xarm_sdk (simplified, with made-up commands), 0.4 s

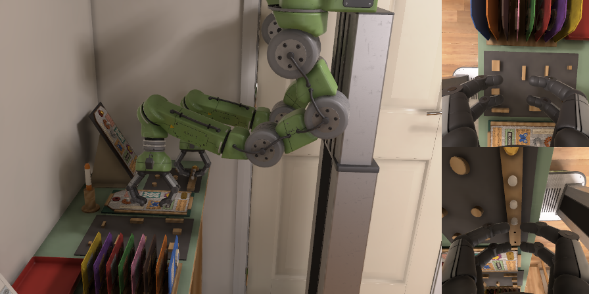R 353 -178 25, 0 26 -97, -100 1 0, 14, tips 18 -15 130, 18 15 131, -18 15 131, -18 -15 131. L 425 185 104, 0 31 -95, 100 0 0, 37, tips 18 27 130, 18 -26 131, -18 -26 131, -18 26 131. Base. Camera 214 1317 727, 3 -93 -37, -100 -4 2
right.set_servo_cartesian([352.6, -177.7, 25.1, 179.9, 14.9, -90.3])
right.set_gripper_position(96)
right.move_thumb(18.5, -15.2, 130.2)
right.move_index(18.4, 15.0, 130.6)
right.move_middle(-18.4, 14.8, 130.8)
right.move_ring(-18.4, -14.8, 130.8)
left.set_servo_cartesian([425.1, 185.4, 104.0, -179.9, -17.8, 89.8])
left.set_gripper_position(250)
left.move_thumb(18.4, 26.6, 130.3)
left.move_index(18.4, -26.4, 130.5)
left.move_middle(-18.4, -26.4, 130.7)
left.move_ring(-18.4, 26.4, 130.6)
base.move(0.0, 0.0, 0.0)

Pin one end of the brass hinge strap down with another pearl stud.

right.set_servo_cartesian([353.7, -177.7, 15.4, 179.8, 14.9, -90.3])
right.set_gripper_position(15)
right.move_thumb(18.5, -9.2, 131.2)
right.move_index(18.4, 8.7, 130.7)
right.move_middle(-18.4, 8.6, 130.9)
right.move_ring(-18.4, -8.5, 130.9)
left.set_servo_cartesian([425.2, 185.4, 104.0, -179.9, -17.9, 89.8])
left.set_gripper_position(249)
left.move_thumb(18.4, 26.0, 130.2)
left.move_index(18.4, -26.7, 130.6)
left.move_middle(-18.4, -27.0, 130.9)
left.move_ring(-18.4, 26.9, 130.8)
base.move(0.2, -0.1, 0.0)
